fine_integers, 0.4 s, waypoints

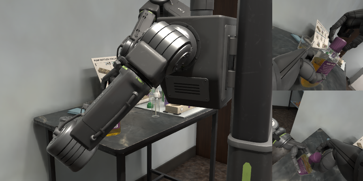R 419 -68 154, -4 5 -100, 99 -11 -4, 26, tips 12 20 104, 20 59 105, 5 59 105, -8 35 50, -18 34 46. L 419 -65 61, -59 -77 -22, -79 61 -4, 38, tips 13 -14 105, 16 -65 106, 3 -64 106, -11 -64 102, -24 -61 92. Base. Camera -190 805 397, 48 -85 -20, -87 -49 -1
41864,-6833,15422,-22957,-20543,-41,2645,1234,2006,10393,2018,5880,10509,484,5944,10533,-822,3490,5041,-1812,3400,4580,41920,-6537,6149,7878,-16729,6770,3767,1269,-1447,10472,1618,-6500,10558,341,-6449,10555,-1066,-6357,10221,-2371,-6059,9158,0,0,0

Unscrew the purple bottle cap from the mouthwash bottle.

41808,-6972,15389,-13607,-27607,-336,1145,1334,3606,9993,1888,5017,10333,520,5043,10229,-822,3612,4758,-1817,3546,4274,41929,-6609,6117,7910,-16713,6724,2405,1166,-2662,10276,1674,-5703,10463,348,-6041,10455,-1069,-6266,10223,-2249,-5964,9158,3,1,1
